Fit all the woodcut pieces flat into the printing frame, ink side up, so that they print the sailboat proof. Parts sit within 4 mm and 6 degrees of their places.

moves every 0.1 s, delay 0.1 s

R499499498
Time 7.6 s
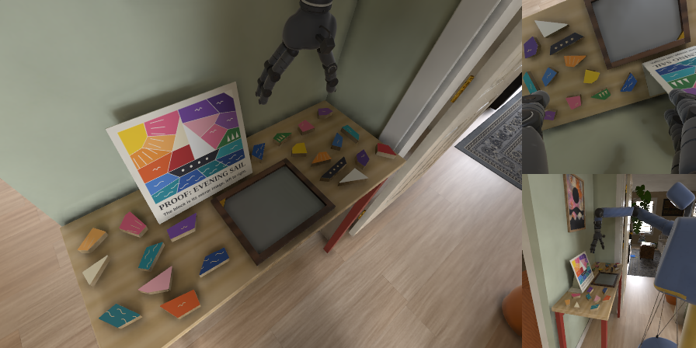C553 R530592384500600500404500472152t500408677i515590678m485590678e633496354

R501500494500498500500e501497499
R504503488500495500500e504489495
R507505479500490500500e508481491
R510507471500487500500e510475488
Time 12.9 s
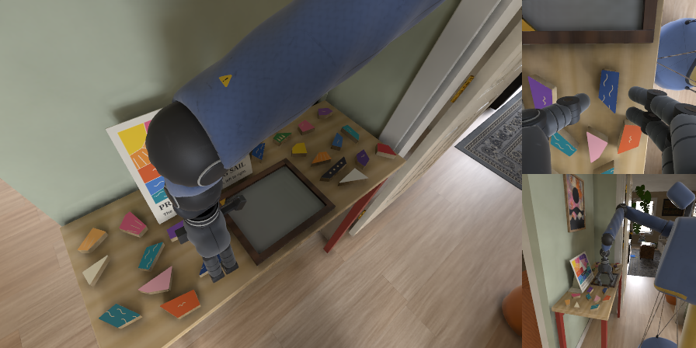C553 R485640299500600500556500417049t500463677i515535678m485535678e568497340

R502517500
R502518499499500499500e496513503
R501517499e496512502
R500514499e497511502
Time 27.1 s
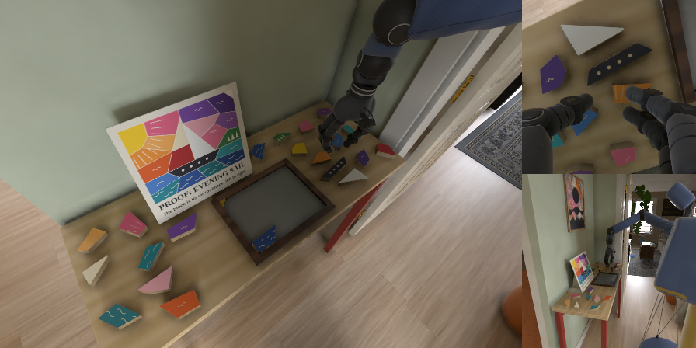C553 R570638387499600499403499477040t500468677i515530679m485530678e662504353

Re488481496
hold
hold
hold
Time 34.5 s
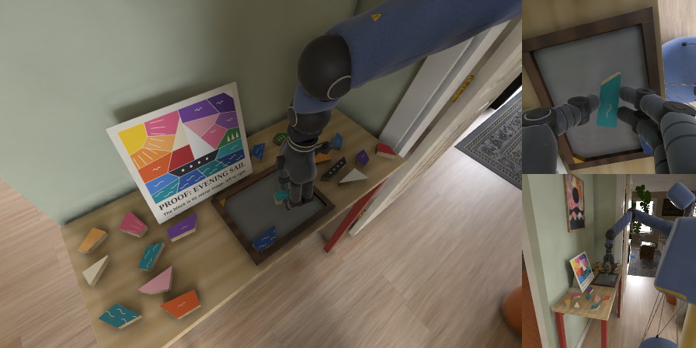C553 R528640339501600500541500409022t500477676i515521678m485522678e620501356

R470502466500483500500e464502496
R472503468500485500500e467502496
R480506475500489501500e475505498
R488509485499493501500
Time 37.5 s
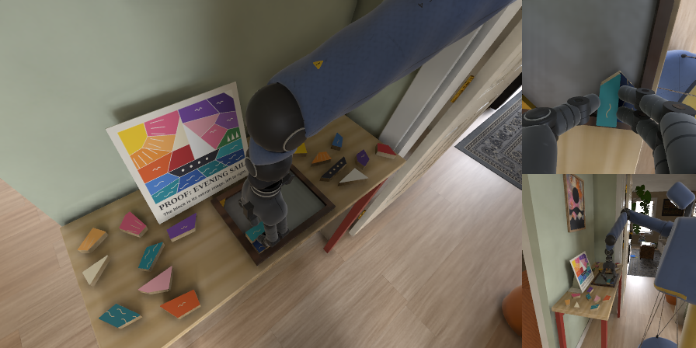C553 R512647318501600500567499426022t500477676i515521678m485521678e596505353

Rt500498500i500502500m500503500
Rt500498499i500504500m500504500
Rt500497499i500505500m500505500
Rt500496499i500508500m500507500
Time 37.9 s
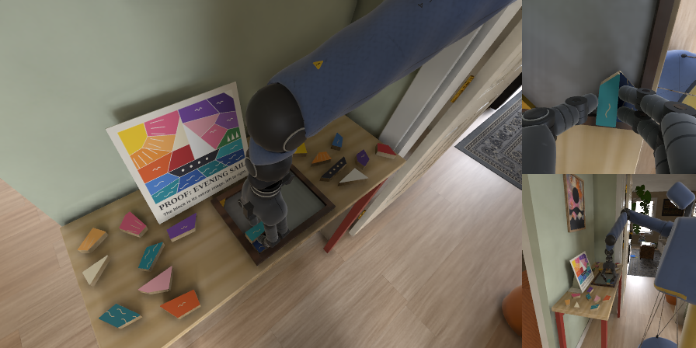C553 R512647318501600500567499426026t500474677i515522678m485522678e596505353

Rt500497500i500508500m500507500
Rm500506501
Ri500504501
hold
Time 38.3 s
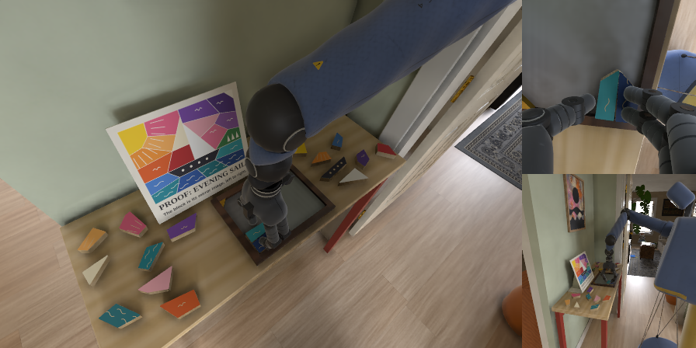C553 R512647318501600500567500426036t500470676i515529678m485529677e596505353

hold
R499490499i500501500
R498481498501499500500
R492476494501494500500i500498500m500499500
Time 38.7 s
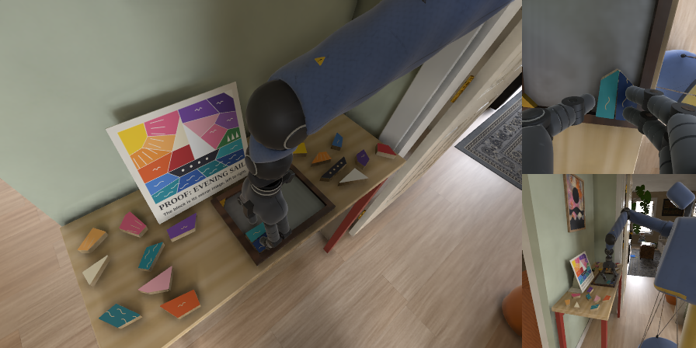C553 R512644318501600501568500426038t500470676i515531678m485531678e597504353

R485479490500488500500i500497500m500498500
R480486488500484500500e483488491
R478493485500482500500m500498500e478491490
R478497484500482500500
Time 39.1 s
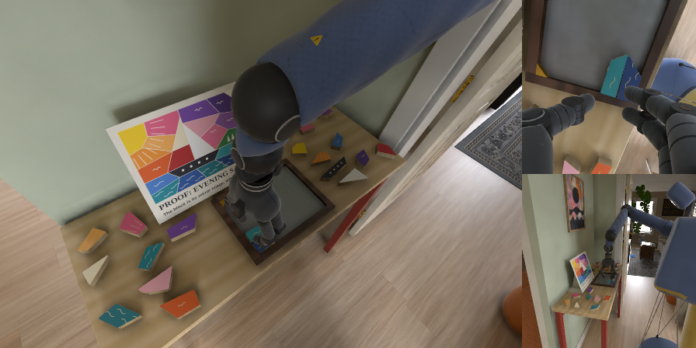C553 R505637314501600501581500441036t500470676i515529678m485529678e593497350

R478498484500482500500
R477499483500482500500
R477499481500482500500
R478499482500482500500
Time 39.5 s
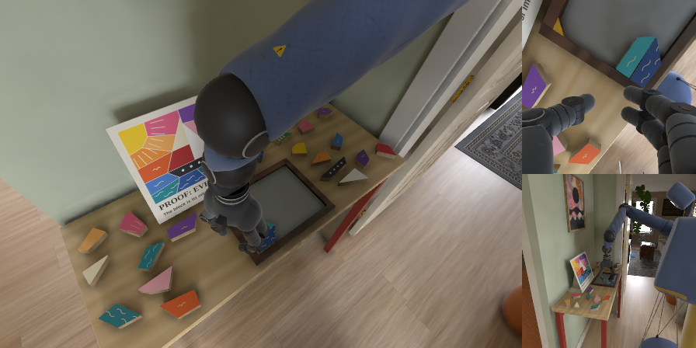C553 R496636307501600501594500465036t500470676i515528678m485528678e582495345

R479498483499482500500
R480498484499482501500e481496490
R479498485500482501500
R478498485500482500500
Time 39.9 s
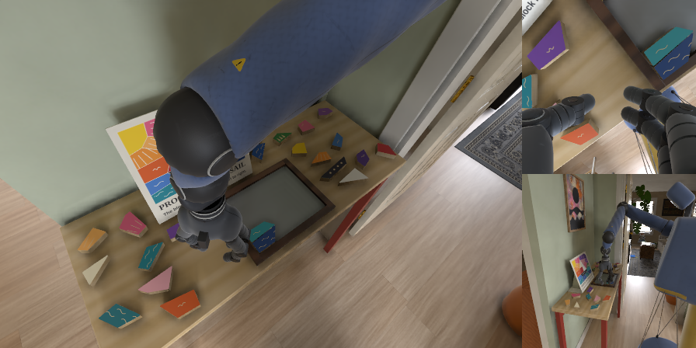C553 R487636300500600501600500493036t500470676i515528678m485528678e571493340

R477499484500482500500
R477498484500482501500
R479498484500482501500
R479498485500482500500
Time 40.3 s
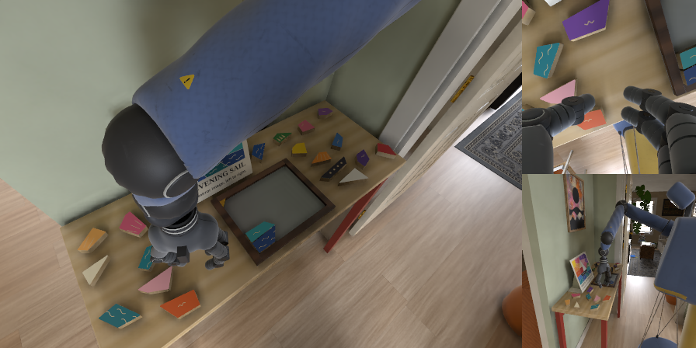C553 R477636293500600501598500520036t500470676i515528678m485528678e561492334

R478499485500482500500
R479499485500482500500
R479499484500482500500e480497483
R478500484500482501500e480497483
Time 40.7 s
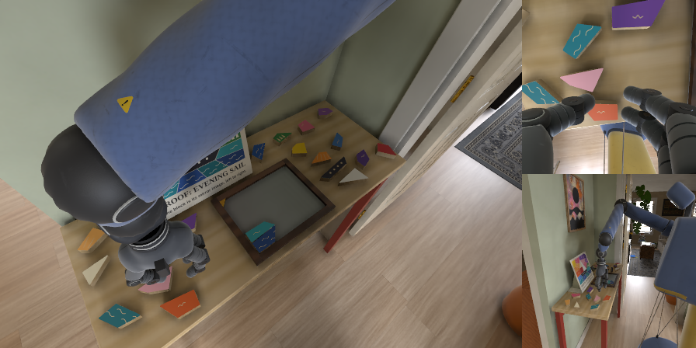C553 R467636286501600500588499547036t500470676i515528678m485528678e552491327

R478500485500482501500e481498484
R480500485499482500500
R480500485500482500500e484508490
R479499484500482501500e486515495
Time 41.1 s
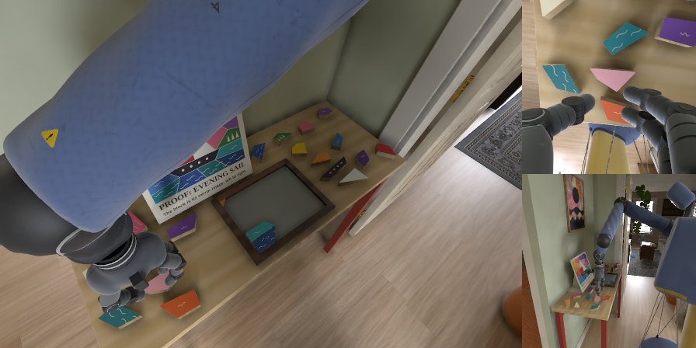C553 R458636280501600500572500570036t500470676i515528678m485528678e542489318

R480498483500482501500e484511492
R481500484500484500500e485513493
R483501486500486500500e489532506
R485503488500488500500e493550518
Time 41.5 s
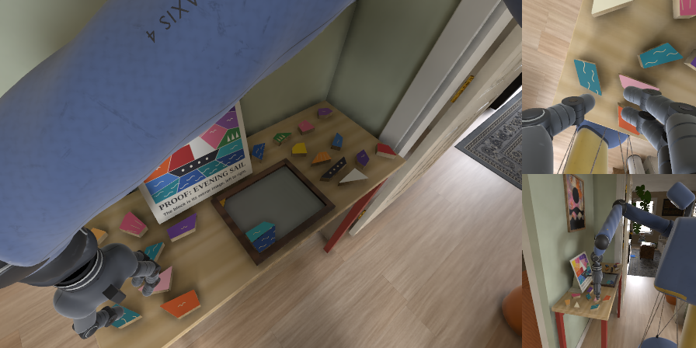C553 R449636273500600500551500586036t500470676i515528678m485528678e536494314

R489503492500491501500e495551518
R492504493500492500500e496548514
R493503493501493500500e495555512
R493503493501493500500e496563511
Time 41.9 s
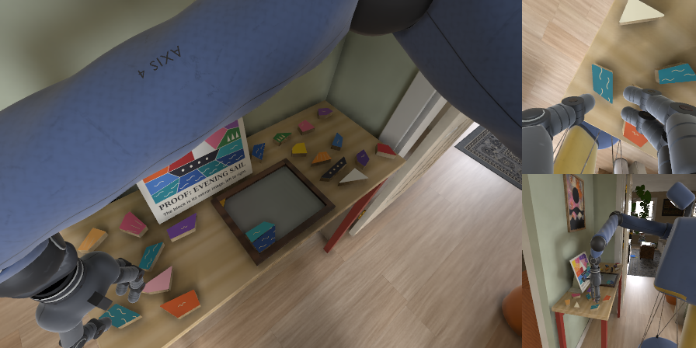C553 R444638270500600499538501592036t500470676i515528678m485528678e533515321

R495509495501495500500e497565508
R497516497501497500500e498553505
R499513498e499527502
R501505498501499500500
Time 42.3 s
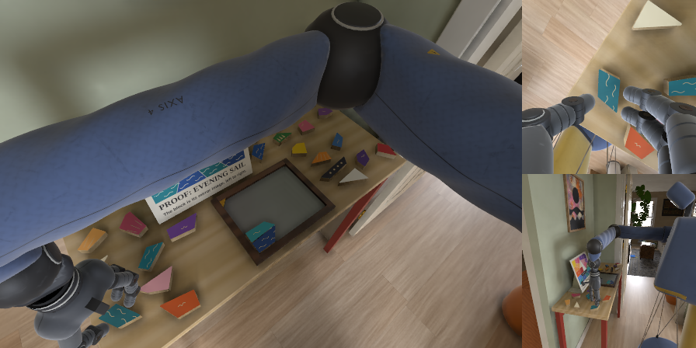C553 R442643268500600499532501595036t500470676i515528678m485528678e532541325

hold
R501498499
Rt500498501i500502500m500502500
R500502501t500493501i500507500m500507500
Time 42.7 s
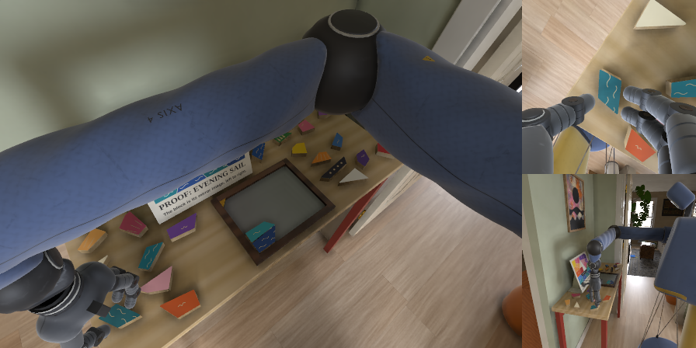C553 R442644268500600500531500595036t500470676i515528678m485528678e531543324

R500505501500501501500t500494500m500507500
R501507500
R502509499
R502511499
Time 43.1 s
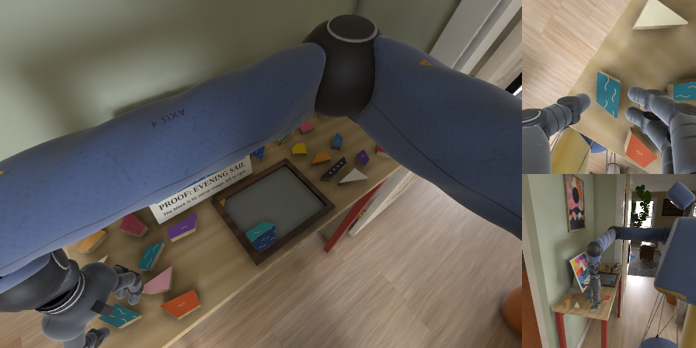C553 R441646268499600500532500595049t500464677i515535678m485535678e531544325

R501511499e500518501
R501509499e501518501
R501507499e499511500
R501504499
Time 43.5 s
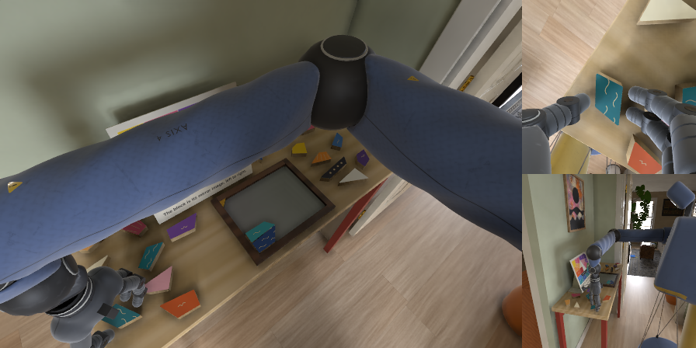C553 R442651268500600500532500595049t500464676i515535678m485535678e532550325

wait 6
R501498499
hold
hold
Rt500501500i500498500m500498500
Rt500505500i500495500m500495500
Ri500495500m500494500
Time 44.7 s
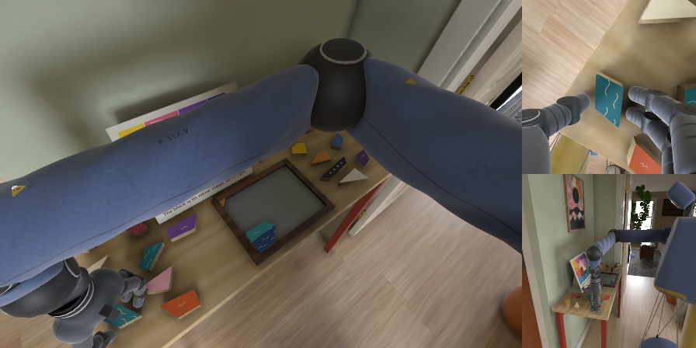C553 R442652268499600500532500595049t500464676i515535678m485535678e532551325

Rt500505500i500495500m500495500
Rt500505500i500495500m500495500
Rt500505500i500495500m500495500
Rt500505500i500495500m500495500
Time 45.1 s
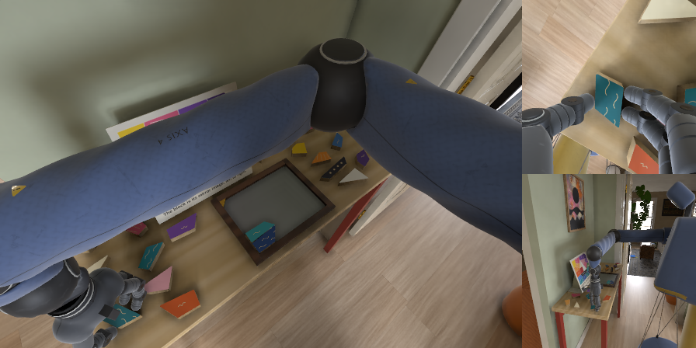C553 R442652268499600500532500595036t500470676i515529678m485528678e532551325

Rt500501500i500499500m500499500
Rt500503499i500497499m500497499
Rt500506498i500495498m500495498
Rt500508497i500494498m500494498
hold
Ri500494498m500494498
Rt500508498
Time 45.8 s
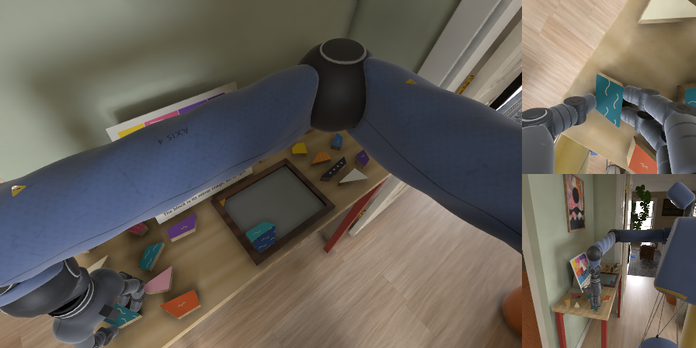C553 R442652268499600500532500595031t500472676i515526678m485526678e532551325

hold
hold
R501492499
R501484500
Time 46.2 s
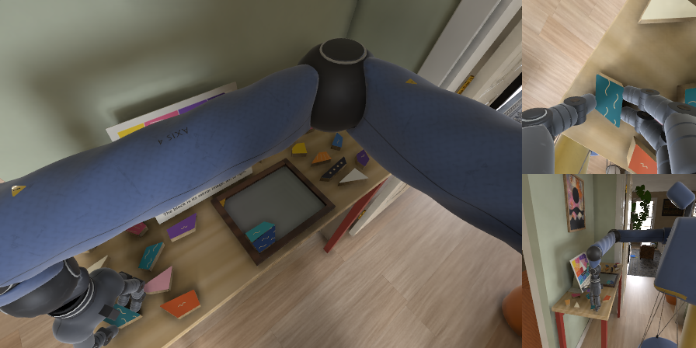C553 R442652268499600500532500595031t500472676i515526678m485526678e532551325

R505477503500504499500e503471503
R512473507500509499500e508455506
R519477511500513500500e516452510
R524486515500516500500e520458512
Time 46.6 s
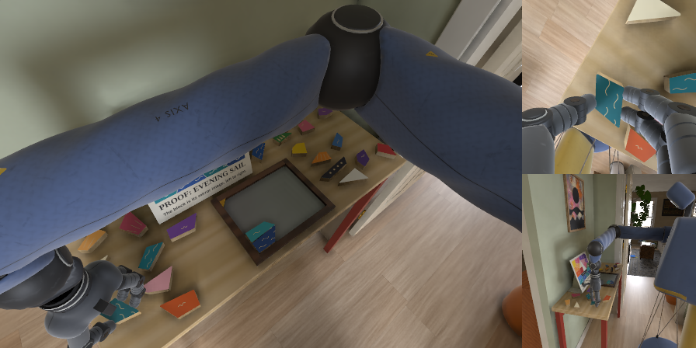C553 R444644270500600500538500592031t500472676i515526678m485526678e533539326

R526493516500518500500e522463512
R525494515499518500500e521464510
R525498514499517500500e521469509
R525498515500517500500e522484512
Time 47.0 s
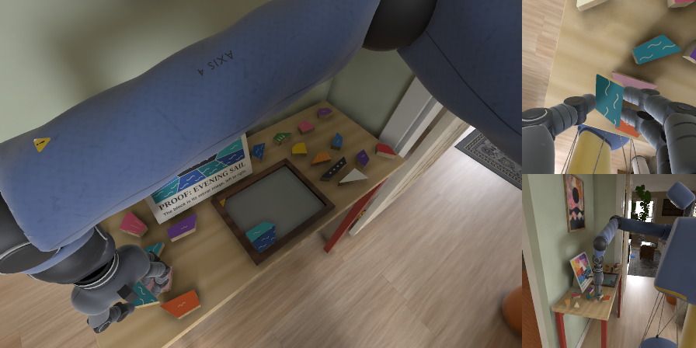C553 R454640276500600500561500580031t500472676i515526678m485526678e541521331

R526499514500518499500e524499517
R526499514499518500500e525505519
R525498514499517500500e524493514
R526498514500517499500e522484509
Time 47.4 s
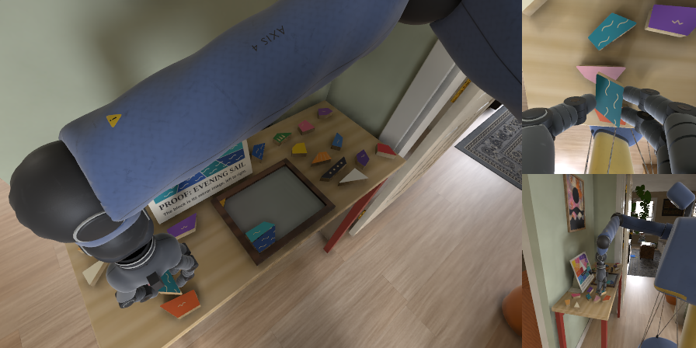C553 R465640283499600500580500560031t500472676i515526678m485526678e552517337

R525498513500517499500e523490510
R523498514500517500500
R523499515500517500500
R524500515500518499500
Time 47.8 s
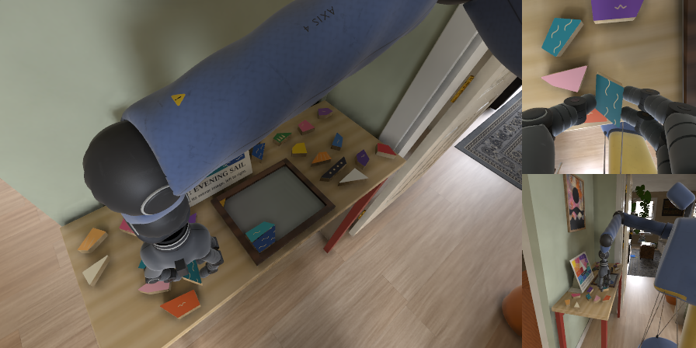C553 R476639290499600500593501537031t500472676i515526678m485526678e562513342

R524500514500518499500
R524501512500517500500
R523500512500517500500e525502511
R523499512500517499500e521486505
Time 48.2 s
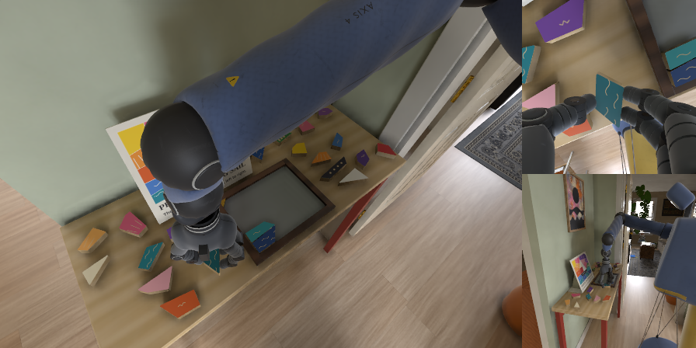C553 R487640297499600500599501511031t500472676i515526678m485526678e574516349

R524499512500517499500e521483504
R525501512500517499500e525494508
R524500514500518500500e528503510
R523499514500518500500e528504510
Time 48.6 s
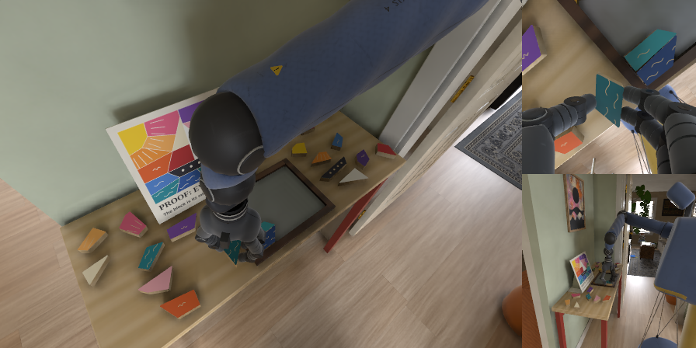C553 R497640303500600500599500484031t500472676i515526678m485526678e584511351

R522497514500517499500
R522497513500517499500
R522498513501517500500
R522499514501517500500
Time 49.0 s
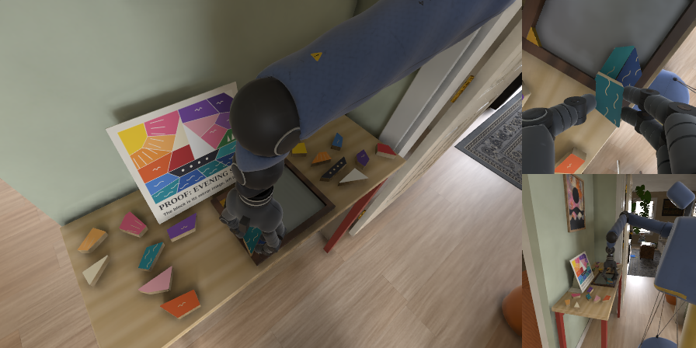C553 R508640310500600500591500458031t500472676i515526678m485526678e596512356

R524500514500517499500
R524500514500517499500
R524501513500517499500
R522503512500516500500e528504503
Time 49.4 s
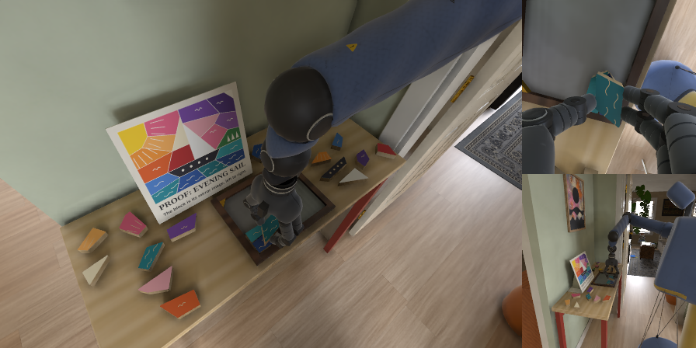C553 R518640317500600500576500436031t500472676i515526678m485526678e609514358

R517507509501512500500
R510511505501508499500
R503509501
R500503499500501500500
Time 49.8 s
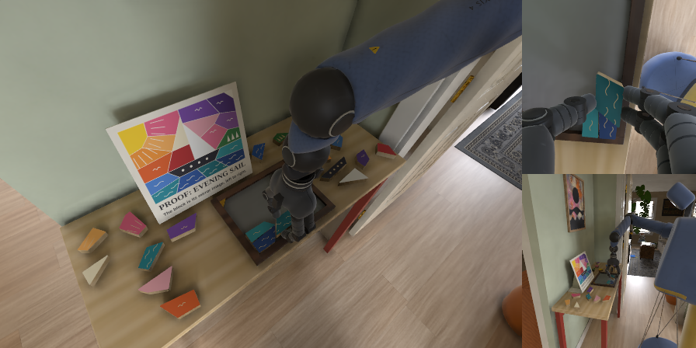C553 R526643321500600501563501422031t500472676i515526678m485526678e617516360

hold
hold
R500501500
R500503501
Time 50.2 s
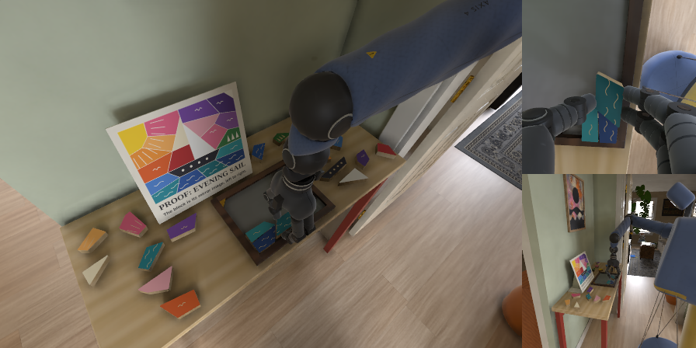C553 R526644321500600500562500422031t500472676i515526678m485526678e617517360

R500504501
R501505500
R501505499
R501504499
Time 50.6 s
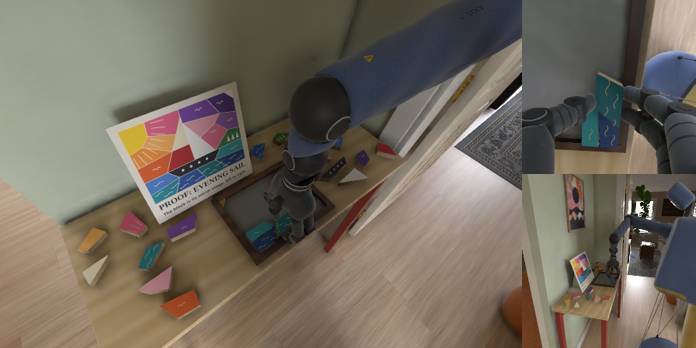C553 R527647322500600501562500422031t500472676i515526678m485526678e618519360

R500504499
R499504499
R498502498
R498500497
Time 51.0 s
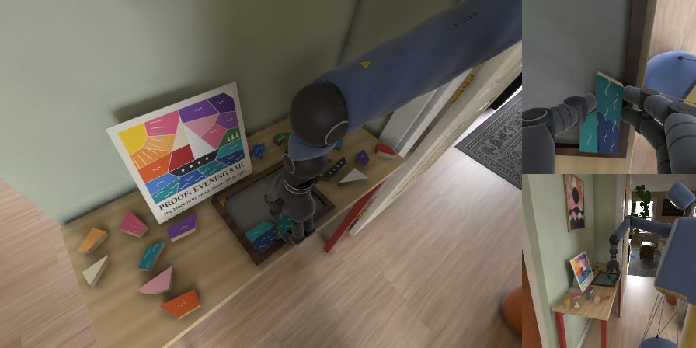C553 R527649322500600500562500422031t500472676i515526678m485526678e618521361

R498500497
R498500496
hold
R498500497
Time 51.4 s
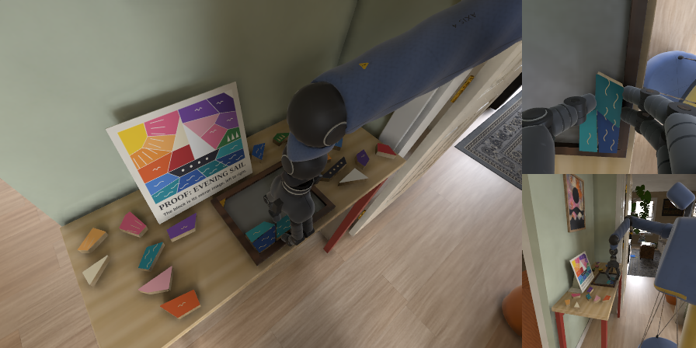C553 R527649321500600500562500422031t500472676i515526677m485525677e617521361

hold
R499500498
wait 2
Rt500504499i500497500m500497500
Rt500500499i500499500m500499500
Rt500499500i500502500m500502500
Rt500498500i500503500m500503500
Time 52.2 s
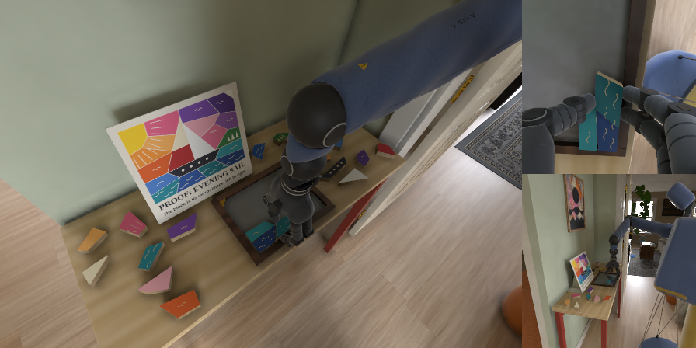C553 R526649321500600500562500422032t500471677i515526678m485525678e616521361

Rt500497500i500505500m500505500
hold
hold
Ri500503501m500503501
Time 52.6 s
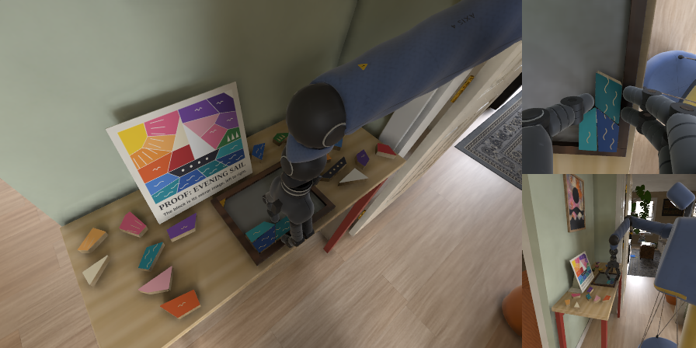C553 R526649321500600500562500422038t500468677i515528677m485528677e616521361

Ri500503501m500503501
hold
Ri500504501m500503501
Rm500504501
hold
R500495498
R500486499
R503478506500498500500i500501500m500501500
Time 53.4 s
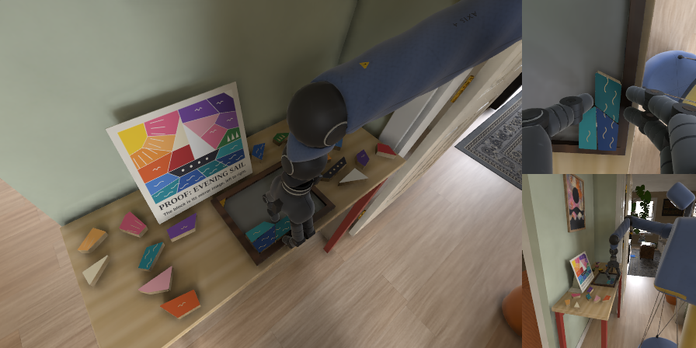C553 R527647321500600500562500422042t500467676i515532678m485532678e617520361

R507474517500494500500i500499500m500499500e521480497
R509478530500490500500e525482497
R508487540500487500500e524490498
R506496545500486500500e520497499
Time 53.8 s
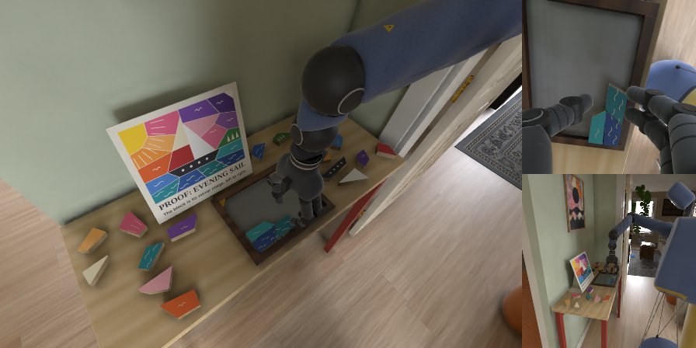C553 R530638331500600500571501429042t500467676i515532678m485532678e624512359

R505498547500485500500e515498499
R501499547500484500500
R496500547501484500500
R490501547501484500500
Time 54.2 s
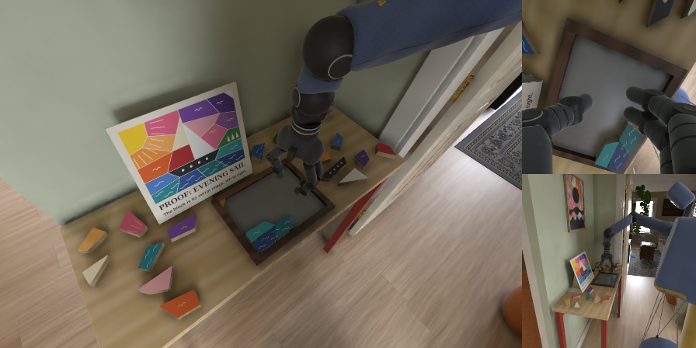C553 R531638353500600499585500448042t500467676i515532678m485532678e631511359

R485500547501484500500e484499500
R480500545501485500500e477498499
R476499543501486500500
R474499539501486500500
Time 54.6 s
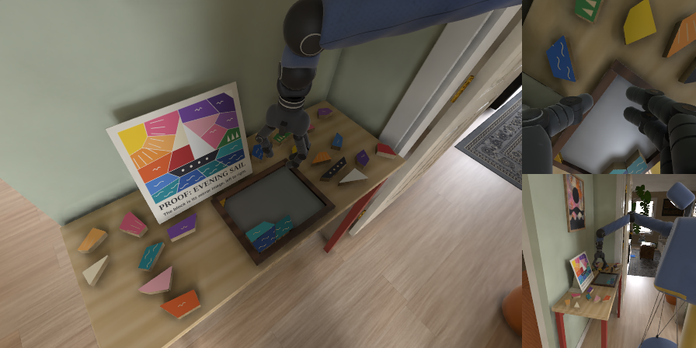C553 R524639373500600499595499469042t500467676i515532678m485532678e624510359

R474501535502487500500
R480507526502490501500
R488513514501494501500
R495513504
